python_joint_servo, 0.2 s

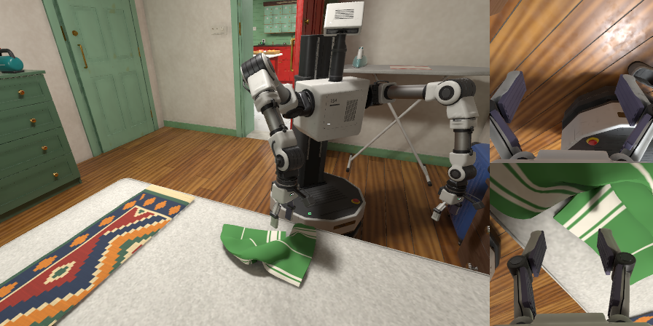R joints 137 41 98 -55 -41 -7, 516 -509 581, 2 -8 -100, 34 -94 9, 58. L joints 107 0 90 0 -17 0, 563 248 407, 0 0 -100, 0 -100 0, 96. Torso joints 325. Camera 1101 -828 1122, -85 29 -45, 33 94 -3
right.servo_j([2.390, 0.723, 1.704, -0.952, -0.712, -0.117])
right.gripper.move(0.058)
left.servo_j([1.866, 0.000, 1.564, -0.005, -0.298, 0.005])
left.gripper.move(0.096)
torso.move(0.325)

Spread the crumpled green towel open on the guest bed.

right.servo_j([2.323, 0.713, 1.681, -0.940, -0.657, -0.159])
